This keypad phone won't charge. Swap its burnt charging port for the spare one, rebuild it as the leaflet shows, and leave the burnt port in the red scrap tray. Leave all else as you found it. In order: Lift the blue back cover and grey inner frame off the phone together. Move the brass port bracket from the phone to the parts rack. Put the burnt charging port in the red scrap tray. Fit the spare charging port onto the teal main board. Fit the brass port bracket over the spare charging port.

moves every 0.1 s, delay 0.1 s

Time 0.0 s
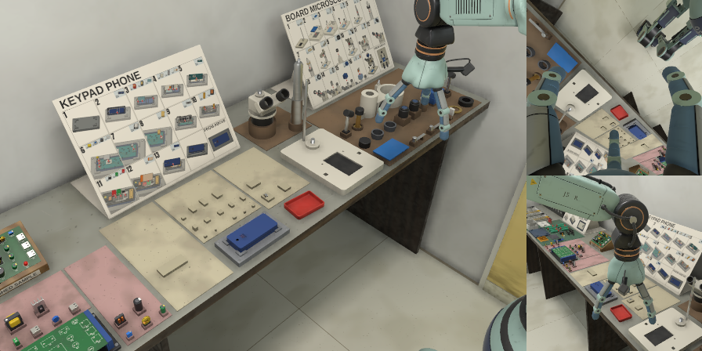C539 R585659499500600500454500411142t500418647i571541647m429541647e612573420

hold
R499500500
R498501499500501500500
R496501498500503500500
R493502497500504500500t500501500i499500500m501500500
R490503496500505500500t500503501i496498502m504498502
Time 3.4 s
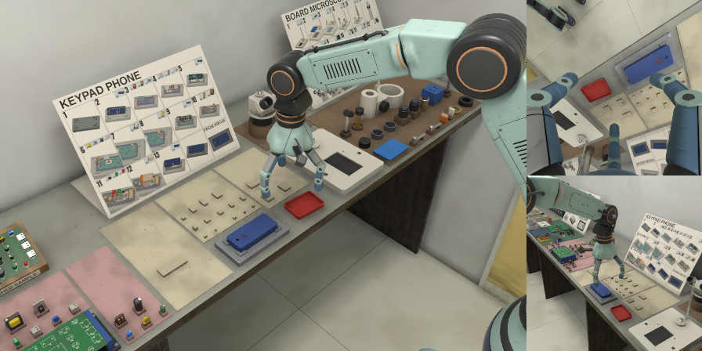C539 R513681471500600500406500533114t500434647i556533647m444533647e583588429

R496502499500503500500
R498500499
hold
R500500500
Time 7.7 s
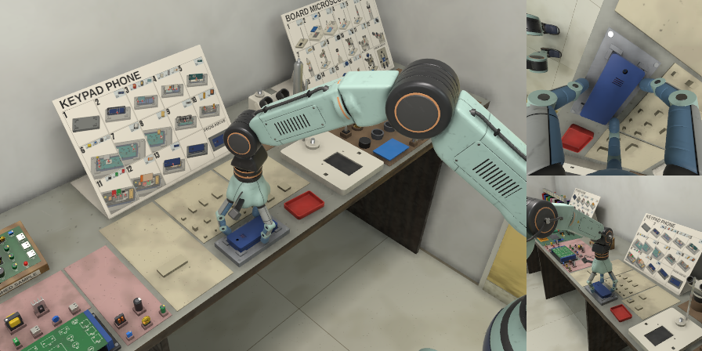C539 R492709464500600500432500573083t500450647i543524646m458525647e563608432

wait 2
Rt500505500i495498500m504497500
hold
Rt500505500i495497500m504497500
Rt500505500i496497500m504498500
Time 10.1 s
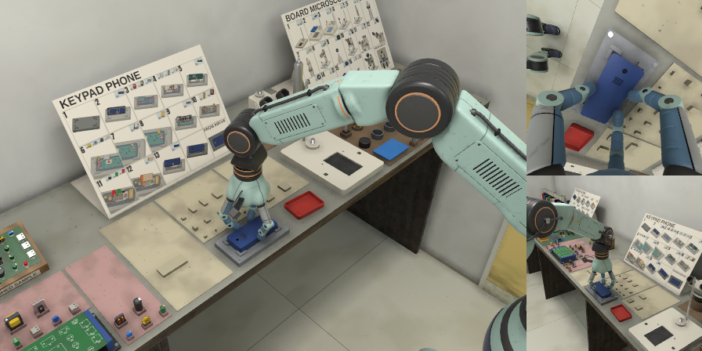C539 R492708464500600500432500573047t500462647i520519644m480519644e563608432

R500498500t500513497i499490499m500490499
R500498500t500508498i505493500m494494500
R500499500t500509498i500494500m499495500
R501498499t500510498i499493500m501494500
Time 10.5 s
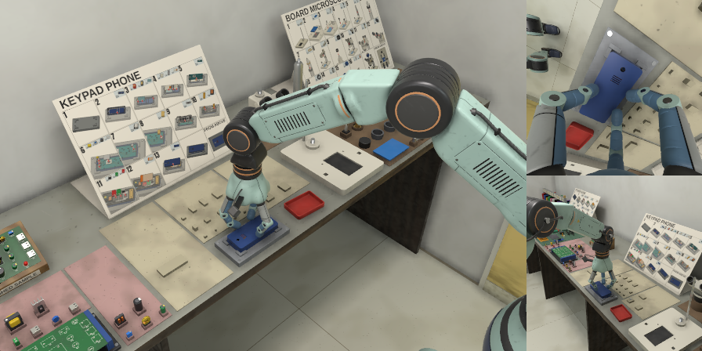C539 R492707464500600500432500573042t500466646i520517644m479517644e564608432

R501499499t500511498i496493499m504493499
Rt500512497i495492498m505492498
R500500500i494491497m506492497
Rt500513496i493490496m507491496
hold
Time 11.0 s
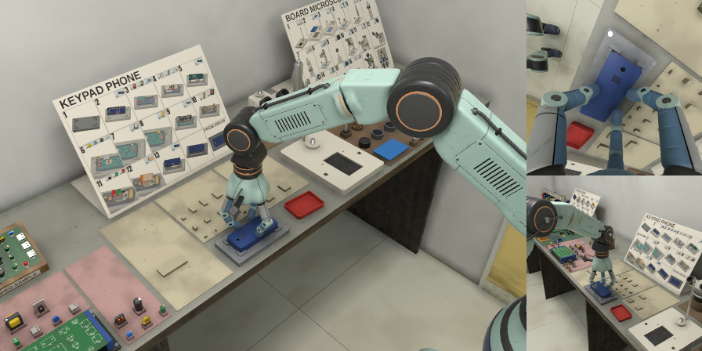C539 R492707464500600500432500573041t500467646i520517645m479517645e564607432

Rt500515495i491489495m509490495
Rt500516495i491491495m509491495
R500499500t500513496i493492496m507492496
R500498500t500507498i500496500m500497500
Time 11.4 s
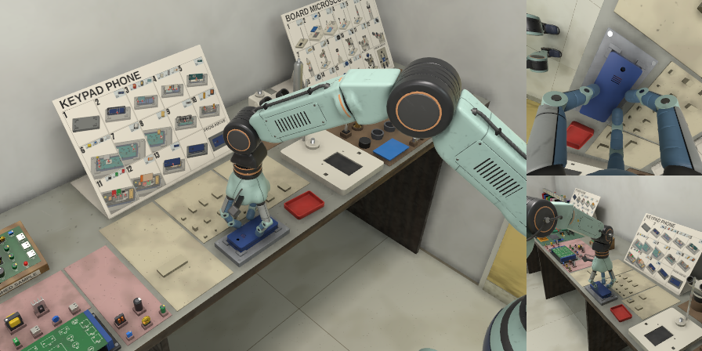C539 R492707464500600500432500573037t500468646i517517644m483516644e564607432

R501496500500501500500t500490500i518504503m482504503
R501496500500502500500t500486500i523507503m479509503
R501497500500503500500t500484501i525508503m477507503
R502499501500503500500t500496501i508502501m492502501
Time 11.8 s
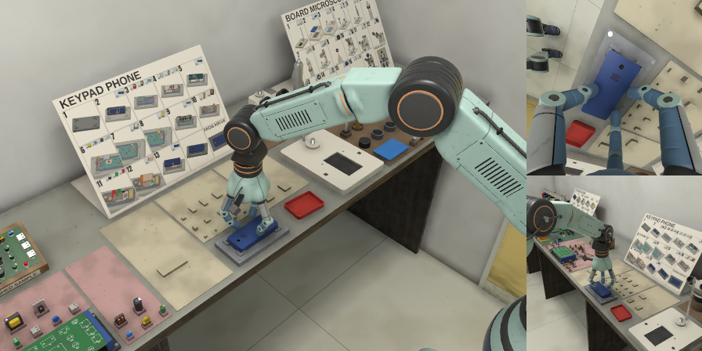C539 R492706464500600500433500574054t500462646i528518646m472519646e564607432

R503500501500506500500t500498500i504502500m495500500
R504500502500510500500t500499500m498500500
R506500502500513500500m498501500
R507501503500515500500t500499500
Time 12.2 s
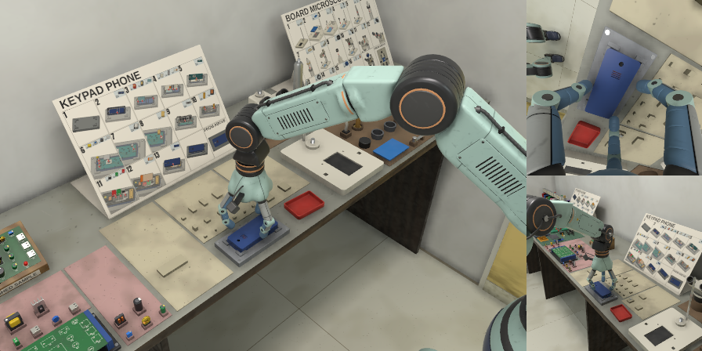C539 R493705465500600500440500580073t500455647i539522647m461522647e565606432

R507500503500516500500i501500500
R508500503500516500500
R507500503500515500500
R506500502500514500500t500499500
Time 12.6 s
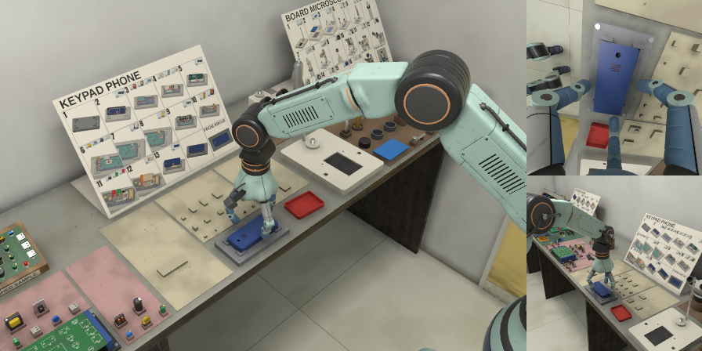C539 R496705466500600500461500592075t500454647i539523646m460523647e567604432

R505500501500510500500
R503500501500507500500
R502501501
hold
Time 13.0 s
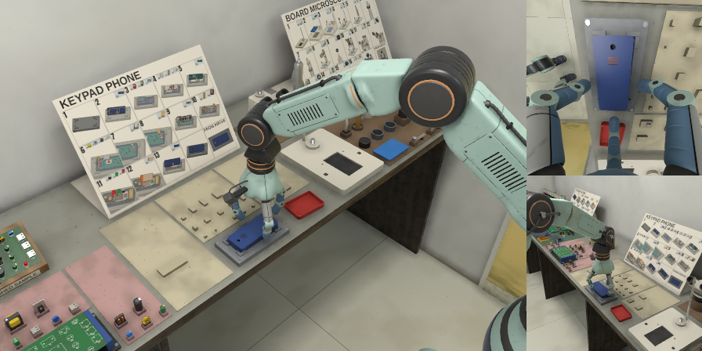C539 R499705467500600500476500597076t500454647i540523646m460523647e568603433

R500500500
hold
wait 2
R500502500
R500504500
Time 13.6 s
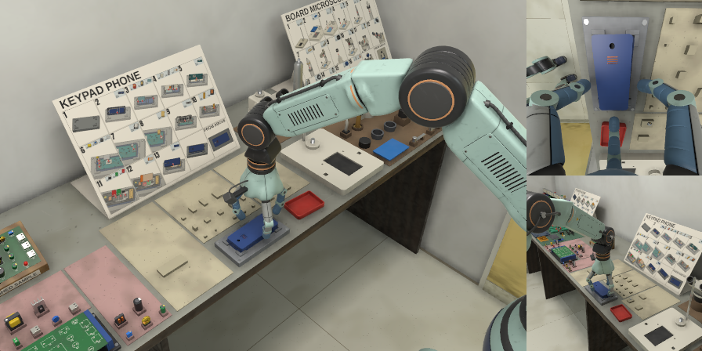C539 R499706467500600500477500597076t500454647i540523646m460523647e568603433

R500506499
R500507499
R500506499500499500500
R500504500
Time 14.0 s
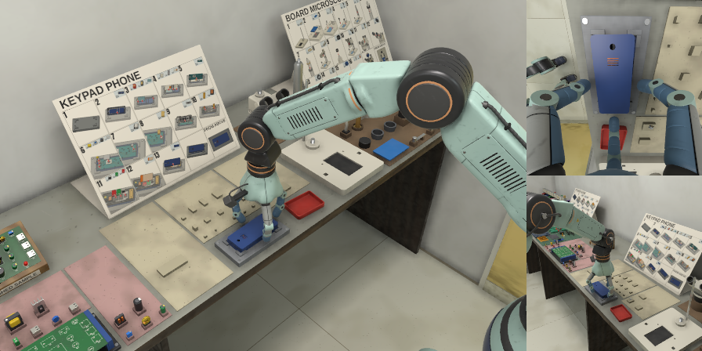C539 R499708466500600500477500597076t500454647i540523646m460523647e567603433

hold
hold
R500500500t500505500i496498500m504498500
hold
Rt500505500i496498500m504498500
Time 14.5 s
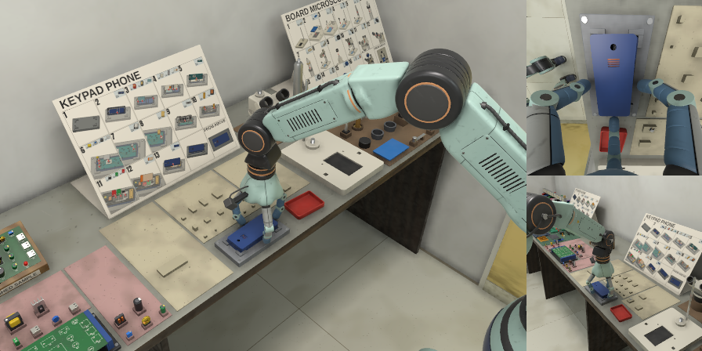C539 R499709466500600500476500597075t500454647i539523647m461522647e567604433

Rt500505500i496498500m504498500
Rt500505500i496497500m505497500
Rt500505500i496497500
Rt500505500i496497500m505497500
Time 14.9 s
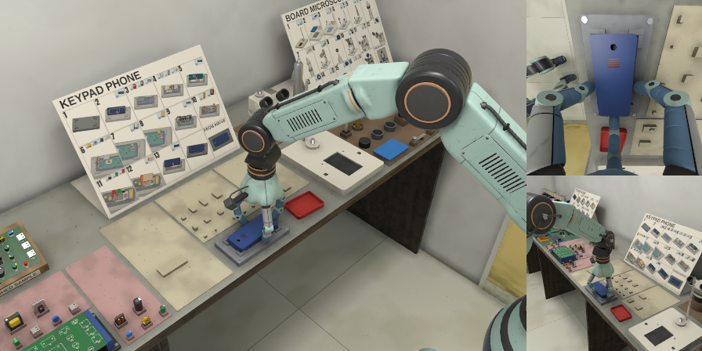C539 R499709466500600500476500597063t500461647i534520647m466520647e567604433

Rt500505500i496498500m505497500
Rt500502500i500500499m500500499
Rt500503499i495497499m505497499
Rt500507498i491494497m509495497
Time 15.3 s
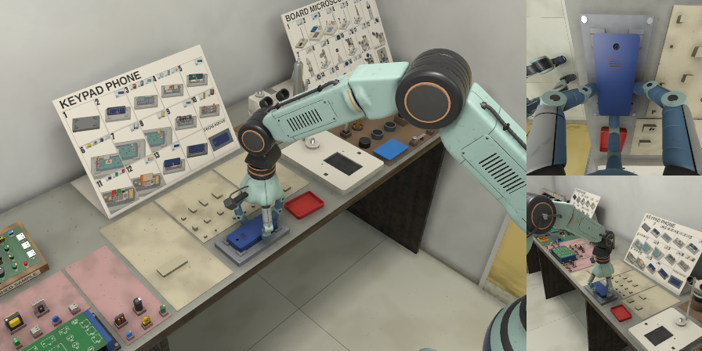C539 R499709466500600500476500597057t500465647i533519647m468518647e567604433

Ri490494498
hold
hold
Ri492494498
Rm509496498
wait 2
R500499500
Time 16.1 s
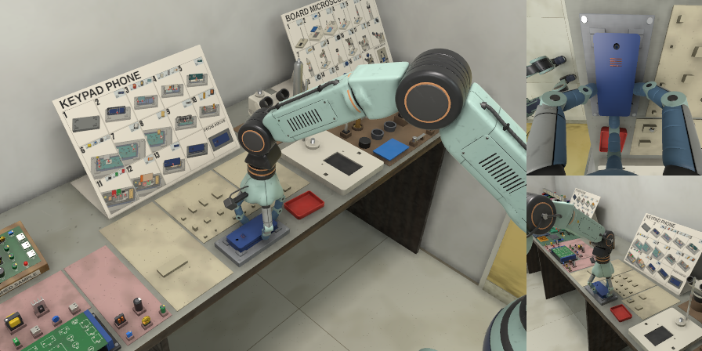C539 R499709466500600500476500597055t500466647i531519647m469518646e567604433

hold
R500498500
hold
R500498499
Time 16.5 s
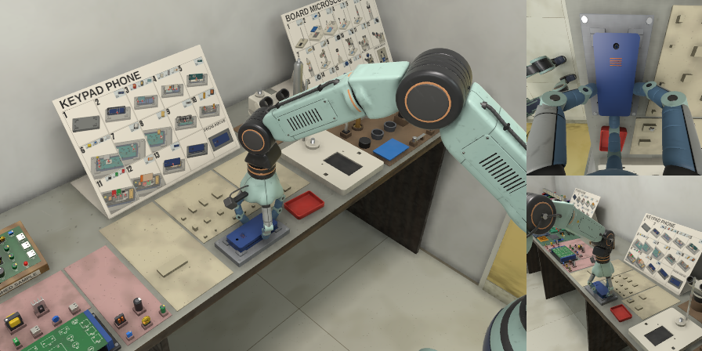C539 R499708467500600500476500597055t500466647i532518647m470518646e567604433

R500498500
R500497500
R500497500
R500496500
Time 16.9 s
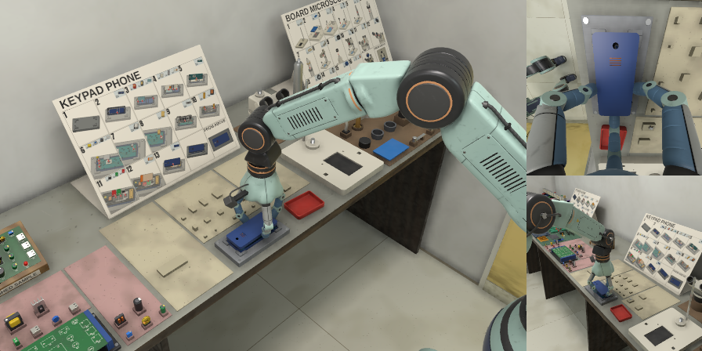C539 R499707466500600500476500597055t500466647i532518647m470518646e567603433

R500496500
R500496500
R500496500
R500496500
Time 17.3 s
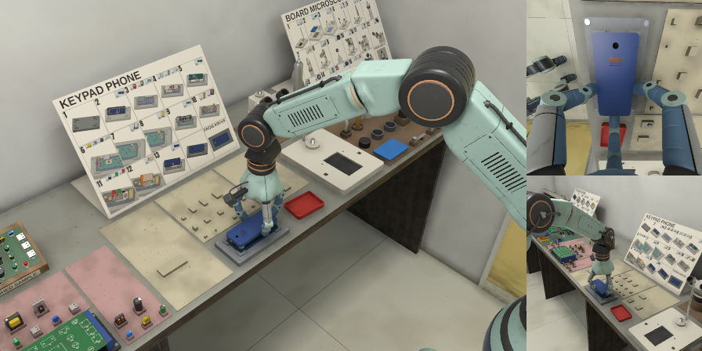C539 R499706466500600500476500597055t500466647i532518647m470518646e568603433

R500497500
hold
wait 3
R499499499
R497497498
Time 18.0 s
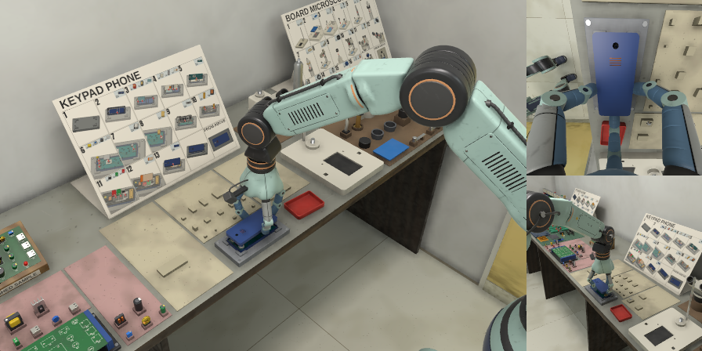C539 R499705466500600500476500597055t500466647i532518647m470518646e568602432

R496496498m507495498
R494496497
R492496496
R490497494
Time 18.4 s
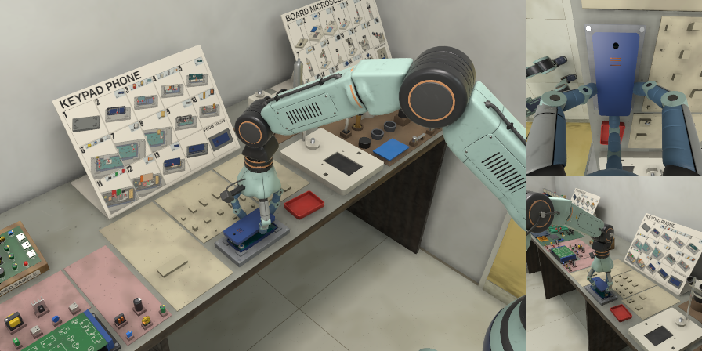C539 R497703466500600500476500597055t500465647i532518647m470517646e568602432

R488498494
R485499492500501500500
R480500490
R476501489
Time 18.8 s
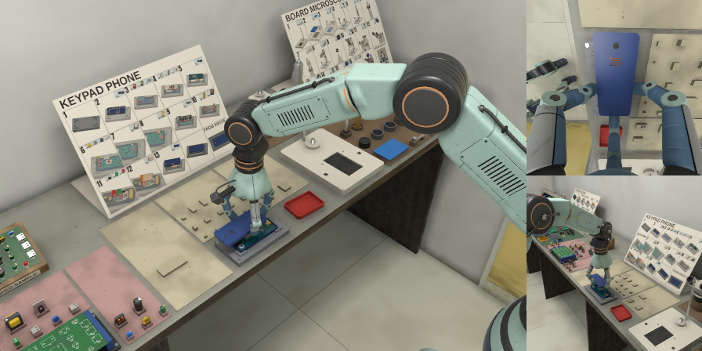C539 R492702463500600500477500597055t500465647i532518647m469517646e565605431

R473501488
R471502486
R469502486
R469502486
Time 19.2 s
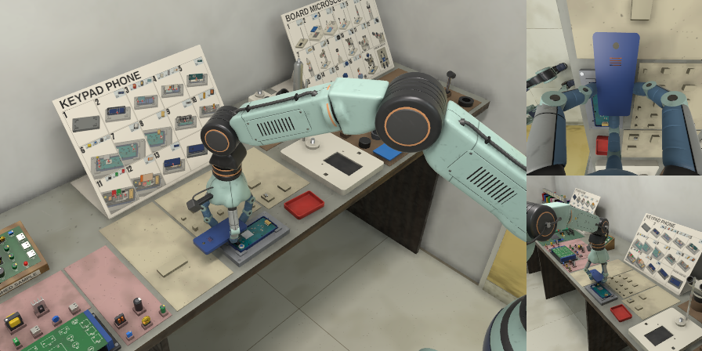C539 R480703457500600500477500597055t500465647i532518647m469517646e558614429

R470503486
R472503487
R475503489
R479504490
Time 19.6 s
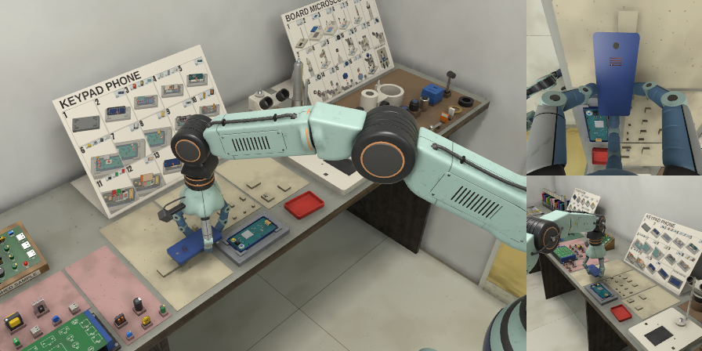C539 R467704451500600500477500597055t500465647i532518647m470517646e549628427

R483505493
R487506494i492493497m508497498e487559497
R494505497e492544497
R499503499
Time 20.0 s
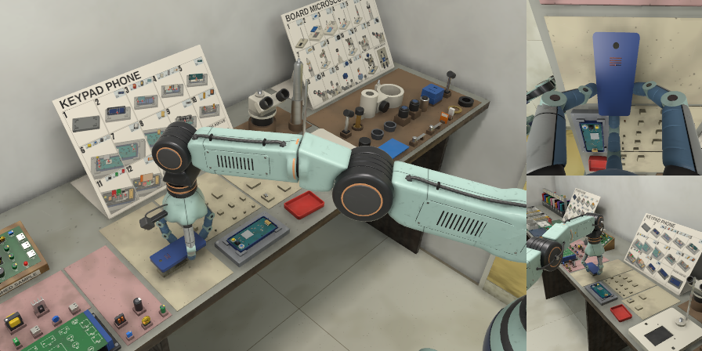C539 R459706448500600500477500597055t500466647i532518647m470517646e543649425

R501499500500501500500
hold
R500501500
Ri491495498m506496499
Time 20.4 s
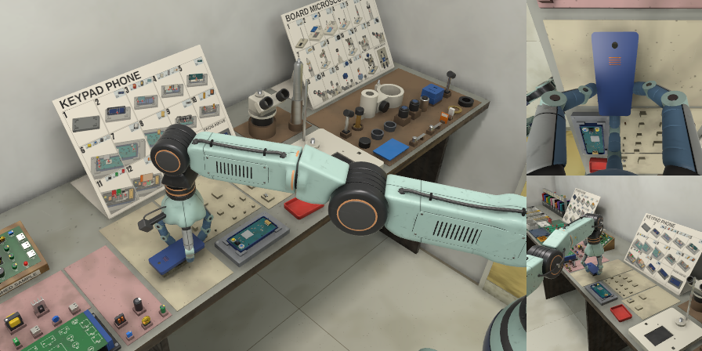C539 R459706448500600500478500597055t500465647i532518646m470518646e542654425

R500501500e500494500
R500502500e500489500
R500504501e501491500
R499506501e501496501
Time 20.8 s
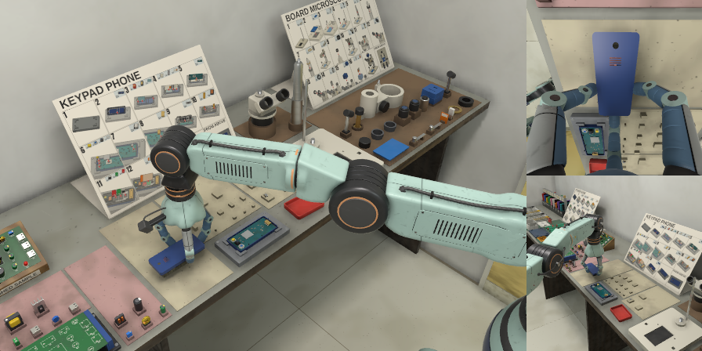C539 R459707448500600500478500597055t500466647i532518646m470518647e543652425

R500508501e500499501
R499508501
R499508501
R500507500e500497500
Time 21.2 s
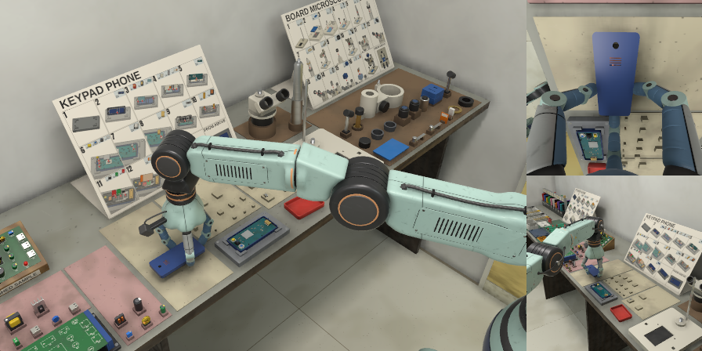C539 R459710448500600500478500598055t500466647i532518646m470518647e543652425

R500504500e501493500
R500502500
hold
hold
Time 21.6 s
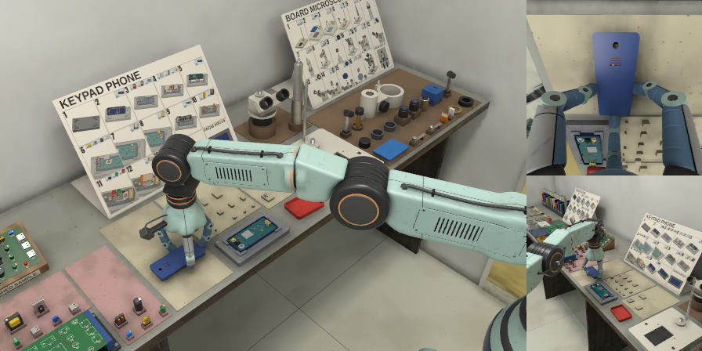C539 R459712448500600500478500597055t500466647i532518646m470518647e543651425

hold
R500500500
hold
R500501500
hold
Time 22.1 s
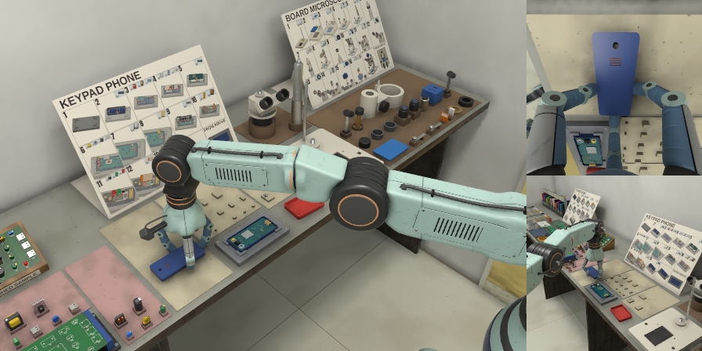C539 R459713448500600500478500597055t500466647i532518646m470518647e543651425

R500502500
hold
R500502500
hold
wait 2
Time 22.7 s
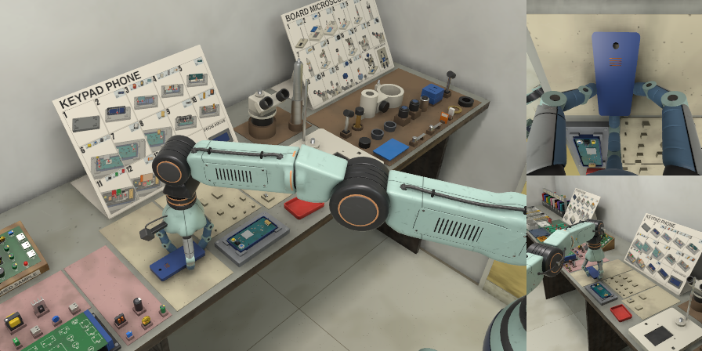C539 R459713448500600500478500597055t500466647i532518646m470518647e543652425

hold
R500501500
R500499500t500505498i494495498m505497498
Rt500502500i498498500m502499500
Rt500499500i501501500m499501500
Rt500497500i503502500m497502500
Rt500495500i504502500m496503500
